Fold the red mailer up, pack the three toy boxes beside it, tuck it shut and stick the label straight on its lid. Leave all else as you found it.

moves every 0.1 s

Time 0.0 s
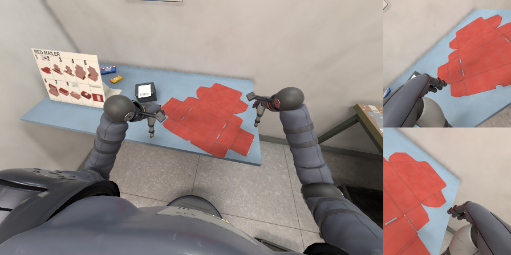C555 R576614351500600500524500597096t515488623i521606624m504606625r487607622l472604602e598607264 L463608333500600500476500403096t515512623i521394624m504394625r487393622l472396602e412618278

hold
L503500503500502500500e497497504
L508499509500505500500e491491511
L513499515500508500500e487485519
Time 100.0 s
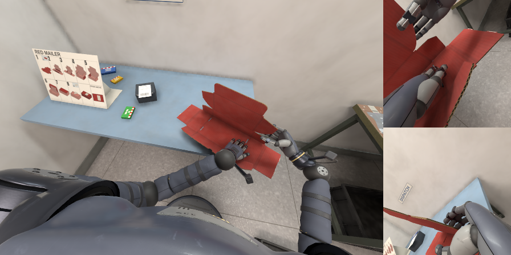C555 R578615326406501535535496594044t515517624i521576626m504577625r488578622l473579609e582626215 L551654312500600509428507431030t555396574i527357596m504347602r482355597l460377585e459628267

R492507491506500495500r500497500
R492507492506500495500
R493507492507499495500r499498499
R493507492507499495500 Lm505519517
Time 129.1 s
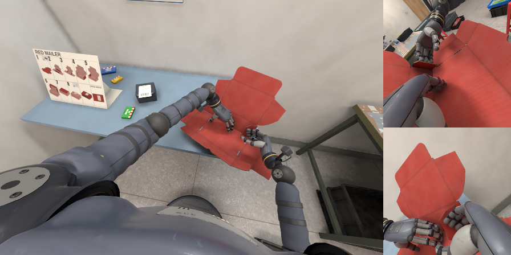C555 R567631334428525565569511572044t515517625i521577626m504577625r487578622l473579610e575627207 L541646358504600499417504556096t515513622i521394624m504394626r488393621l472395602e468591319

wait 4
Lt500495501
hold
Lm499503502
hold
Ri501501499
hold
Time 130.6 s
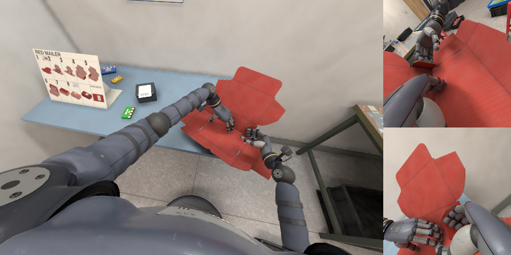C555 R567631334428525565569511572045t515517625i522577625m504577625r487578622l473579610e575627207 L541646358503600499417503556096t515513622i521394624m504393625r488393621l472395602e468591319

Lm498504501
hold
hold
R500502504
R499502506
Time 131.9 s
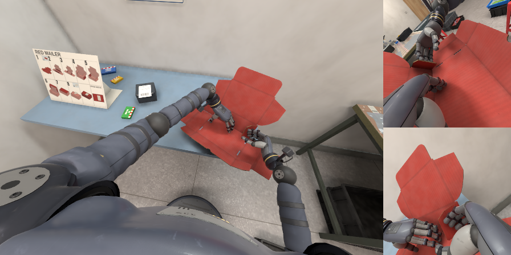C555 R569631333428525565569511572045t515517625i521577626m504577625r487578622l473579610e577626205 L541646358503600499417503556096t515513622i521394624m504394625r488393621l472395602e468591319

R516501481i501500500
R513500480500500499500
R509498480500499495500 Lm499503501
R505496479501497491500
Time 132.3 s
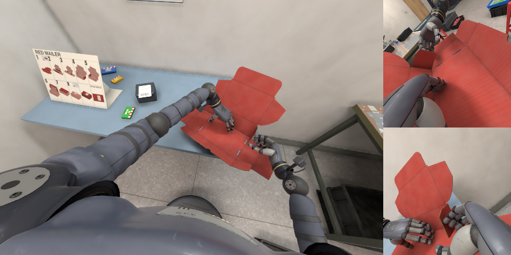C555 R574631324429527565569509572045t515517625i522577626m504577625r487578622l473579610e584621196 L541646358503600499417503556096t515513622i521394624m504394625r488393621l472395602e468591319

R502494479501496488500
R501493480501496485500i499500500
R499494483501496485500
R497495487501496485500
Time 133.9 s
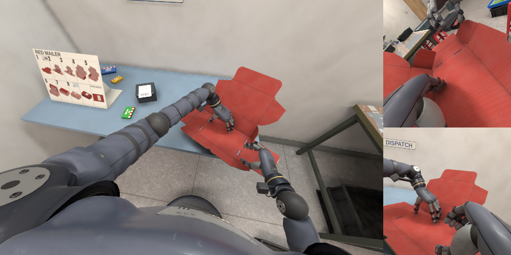C555 R556626307462574556532454583045t515517625i521577626m504577625r487578622l473579610e575617182 L541646358504600499417504555096t515513622i521394624m504394626r488393621l472395602e468591319

R477501499501496485500
R474502500501496486500
R473503501501496486500
R472504501501495485500e484504503
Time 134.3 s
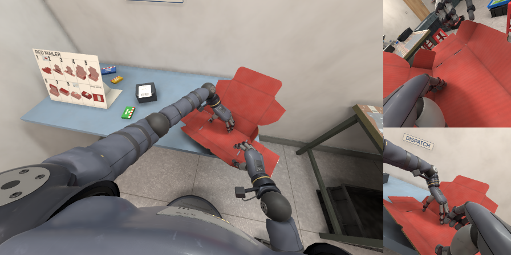C555 R546627306476580555516447583045t515517625i521577626m504577625r487578622l473579610e565619182 L541646358503600499417504556096t515513622i521394624m504394626r488393621l472395602e468591319

R473505501501495485500e491503503 Lm498503500
R475506501501496486500e493503504
R478509501501497488500e495502503
R482512501501497490500e498501502 Lm499503501
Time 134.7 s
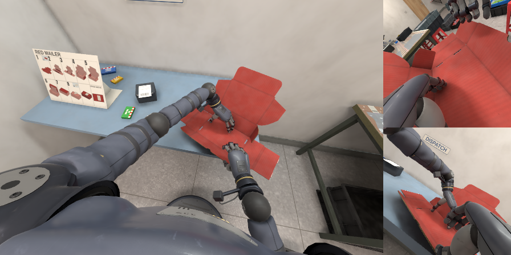C555 R535629306490582556499444583045t515517625i521577626m504577625r487578622l473579610e561620184 L541646358503600499417503556096t515513622i521394624m504394625r488393621l472395602e468591319

R487513501500498493500e499501501
R491513502500499496500
R496508502
hold
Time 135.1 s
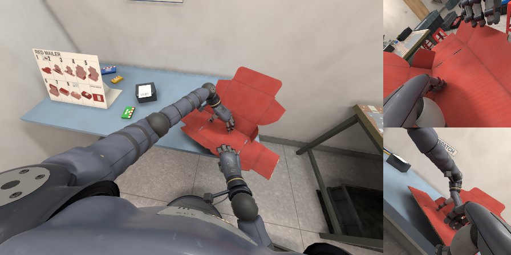C555 R531634306496583556494444582045t515517625i521577626m504577625r487578622l473579610e559620184 L541646358503600499417503556096t515513622i521394624m504393625r488393621l472395602e468591319

R501501501 Lm499504502
hold
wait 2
Rt500496501i500505501m500494498r500498499
Rt500487501i498515501m500482487r501483493l501493499
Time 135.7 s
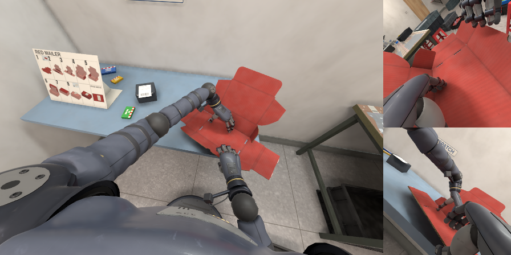C555 R531634306495583556494444582047t515515625i521580626m504574624r487576621l473579610e559620184 L541646358503600499417503556096t515513622i521394624m504394625r488393621l472395602e468591319

Rt500477500i496521500m501470469r501469476l504472490
Rt500476498i495521498m502475459r502467458l506460468
Rt500482497i496515497m502485467r504479457l505470457
Rr502493469l503488462
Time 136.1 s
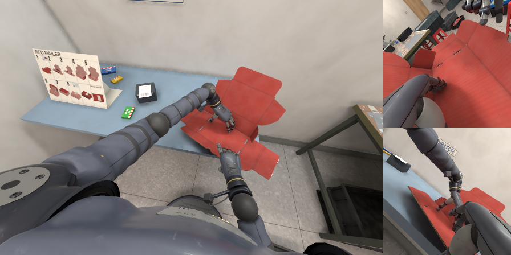C555 R531634306495583556494443582070t515490624i515604624m506544581r490540576l478538573e559620184 L541646358503600499417503555096t515513622i521394624m504394625r488393621l472395602e468591319

Rm500498493r500498489l501499482
Rt500499500m500500495r500500494l500501493 Lt500495501
Rr500501497l501500497
Rt500510501i500495501
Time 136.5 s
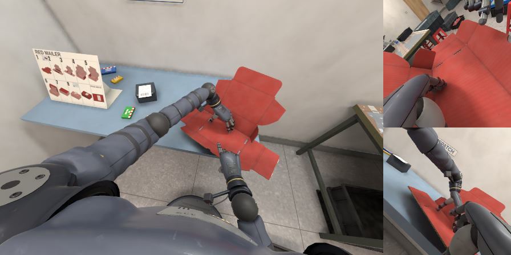C555 R531634306495583556494444582071t515488623i515604624m506544575r490540567l479539560e559620184 L541646358503600499417503556096t515513622i521394624m504394625r488393621l472395602e468591319

Rt500512501i500488501m500500499
Rt500513501i500488501
Rt500510497i500492499
Rt500511491i500492490
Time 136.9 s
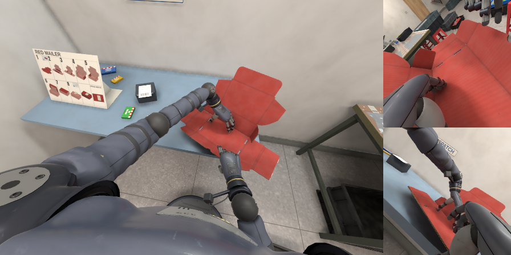C555 R531634306495583556494444582048t515504623i515590625m506544574r490540566l479539560e559620184 L541646358503600499417503556096t515513622i521394624m504394625r488393621l472395602e468591319

Rt501513483i500489484
Rt501510485i501489483
Rt501511490i502490490
Rt500505498i500501500
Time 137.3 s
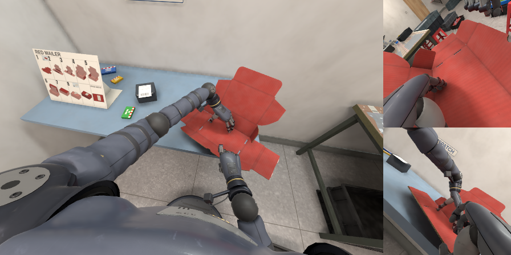C555 R531634306495583556494444582026t517518607i516575608m506544574r490540566l479539560e559620184 L541646358503600499417503556096t515513622i521394624m504394625r488393621l472395602e468591319

Rt500508498i501494498m500500498r500500499l500501499
Rt500502499i500495499m499500500r499500500l500501500
Rt500502499i500498498m500500501
Rt500501500i500498500m500500501l500500501 Lm498504501
Rt500502500i501495499m501500499r500500499l500499500 Lt499495501
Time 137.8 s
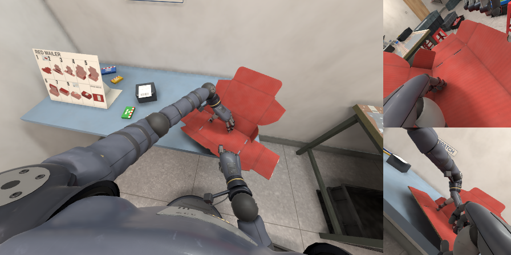C555 R531634306495583556494444582021t516522606i517573607m506544575r490540566l479540560e559620184 L541646358503600499417503556096t515513622i521394624m504394625r488393621l472395602e468591319

Rt501509498i502487496m500500497r500500497l500500498
Rt500502499i500497499m500500499r501500500l500500499
Rt500498501i499504502m500500501r500500501l501500500
Ri499507503
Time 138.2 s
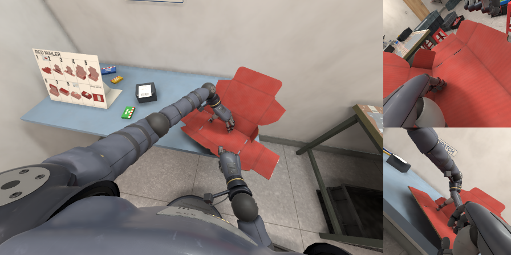C555 R531634306495583556494444582014t517526605i517567606m506543573r490540565l479539559e559620184 L541646358503600499417503556096t515513622i521394624m504394625r488393621l472395602e468591319

Rt500497501l500500501
Ri500501500
hold
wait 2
R501502502e508501503
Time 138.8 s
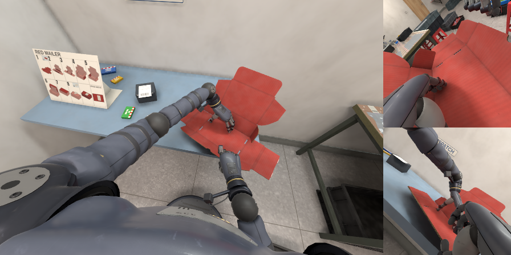C555 R531634306495583556494444582019t517523606i517570608m506544574r490540566l478539560e559620184 L541646358503600499417503556096t515513622i521394624m504394625r488393621l472395602e468591319

R501504502 Lm499504501
R501506502e509501503 Lt500495501
R501506502
R502507503
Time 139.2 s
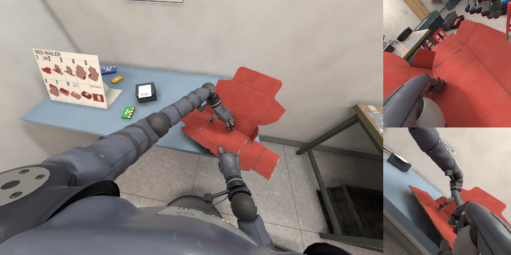C555 R531635306495583556494444582019t517523606i517570608m506544574r490540566l478539560e563620185 L541646358503600499417503556096t515513622i521394624m504394625r488393621l472395602e468591319

R502508503
R501509503
R501509502
R501508502
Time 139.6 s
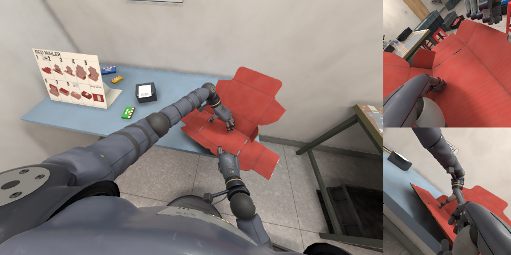C555 R531639307495582556494443582019t517523606i517570608m506544574r490540566l478539560e562620185 L541646358503600499417503556096t515513622i521394624m504394625r488393621l472395602e468591319

R501507502 Lm499504502
R501506502
R501504502
hold
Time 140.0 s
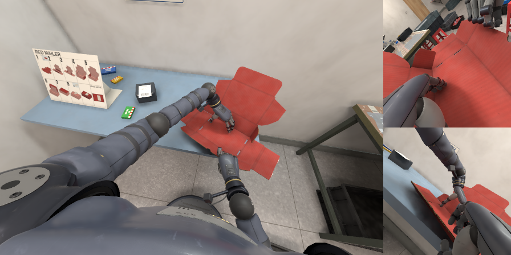C555 R532641307495583556494444582019t517523606i517570608m506544574r490540566l478539560e562620184 L541646358503600499417504556096t515513622i521394624m504394625r488393621l472395602e468591319

hold
R501501501
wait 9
Lm499504501
Lt499495501
hold
hold
hold
hold
hold
R502503504
R504505506
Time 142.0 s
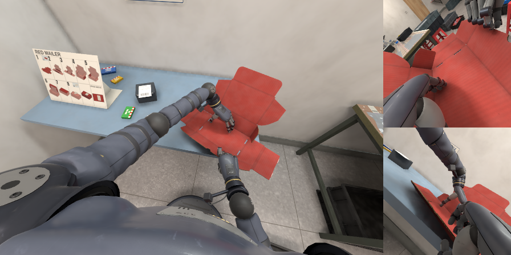C555 R532641308495582556494443582019t517523606i517570608m506544574r490540566l478539560e562620185 L541646358503600499417503555096t515513622i521394624m504394625r488393621l472395602e468591319

R506506508
R507507509
R507505509
R507503509
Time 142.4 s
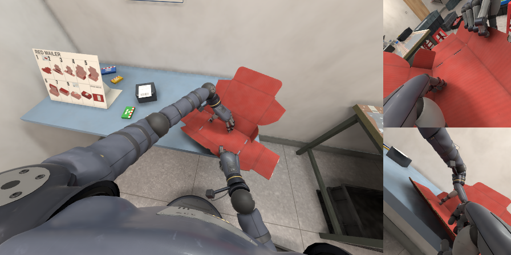C555 R534644311495583556494443582019t517523606i517570608m506544574r490540566l478539560e564622188 L541646358503600499417503555096t515513622i521394624m504394625r488393621l472395602e468591319

R506501508499501500500
R506497507498502500500
R505493506497503500500
R505490506497505500500
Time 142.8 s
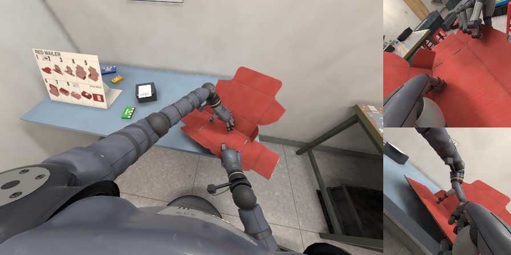C555 R537642313497584554496446584019t517523606i517570608m506544574r490540566l478539560e565623191 L541646358503600499417503555096t515513622i521394624m504394625r488393621l472395602e468591319

R506490506496506500500e495504509
R507491506496506500500
R507493507496506500500e500505513 Lm498503500
R507493508496506500500
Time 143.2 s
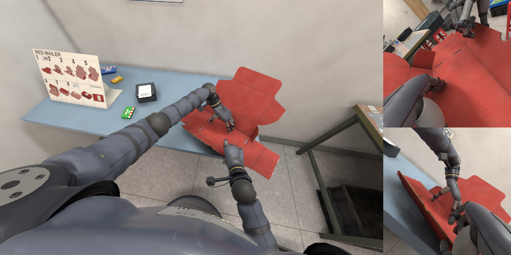C555 R539638315502587549504451587019t517523607i517570608m506544574r490540566l478539560e563625195 L541646358503600499417503555096t515513622i521394624m503394625r488393621l472395602e468591319

R507492508496506500500e501506517
R507493509496506500500
R507494509496505500500e501505517 Lm500503502
R507494508497505501500e502504515
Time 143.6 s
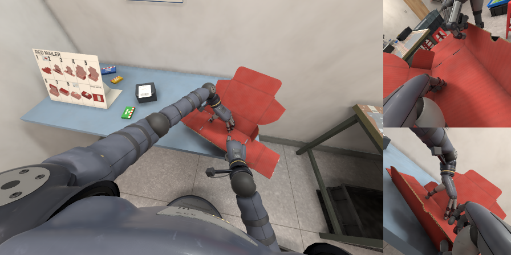C555 R542636318506589544512455589020t517522607i517570608m506544574r490540566l478539560e563627202 L541646358503600499417503555096t515512622i521394624m502393625r488393621l472395602e468591319

R507494508499506500500t500502499e502504514 Lm501504502
R508495509500506500500t499502498
R508496510500505500500t499503498e502503513
R509497510499505500500e504503515 Lm502504501
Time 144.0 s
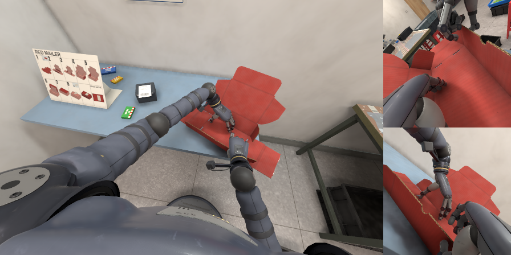C555 R545633321509590544519456588020t517522607i517570608m506544574r490540566l478539560e563629207 L541646358503600499416503555096t515512622i521394624m502393625r488393621l472395602e468591319

R509499511498506500500t499504498e504503517 Lm503504501
R509500512497506501500
R510501511496506501500e503502519 Lm504504502
R510501511496506501500t499504498e506502519
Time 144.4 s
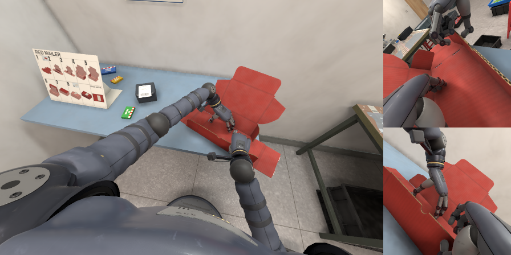C555 R549633324511592539527460587020t517522606i517570608m506544574r490540566l478539560e564630214 L541646358503600499416503555096t515512622i521394624m503393625r488393621l472395602e468591319

R510502511496505501500e506502519
R510503511496505501500e505501518 Lm504505501
R510504511496505501500t499504499e505501517
R508505510497505501500e505500515
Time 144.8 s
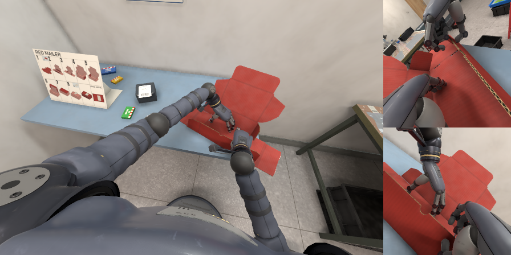C555 R552634327512594533534465587018t517524605i517570608m506544574r490540566l478539560e566630221 L541645358504600499416504554096t515511622i521394624m503393625r488393621l472395602e468591319

R507506509497504501500e506500512 Lm504506501
R506506507498503501500e507499510
R505506506t500502501
Lt500497501
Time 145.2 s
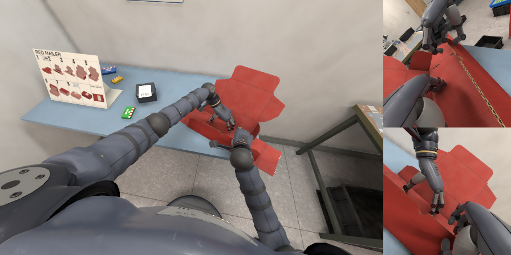C555 R553634329512594531538467586017t516525604i517570608m506544574r490540566l478539560e568630225 L541645358505600499416505554096t515511622i521394624m503393624r488393621l472395602e468592319

Lm504507502
Rt500501502
Rt500501503 Lm504507503
Rt500500503 Lt501496501m504507503
Rt500500503
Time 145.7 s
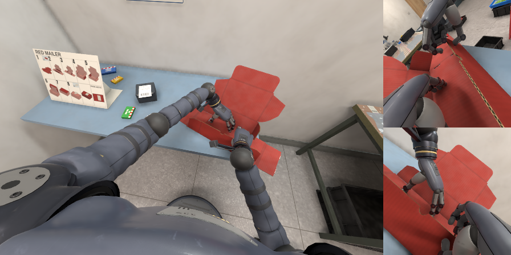C555 R553634329512594531538467586018t516524605i517570608m506544574r490540566l478539560e568630225 L541645358505600499416505554096t515511623i521394624m504393625r488393621l472395602e468592319

Rt500500503
Rt500500503 Lm504507502
Rt500500503
Rt500500503
hold
Lm504508502
Lt501496501
L497513499
R504506503499500499500t500503501
hold
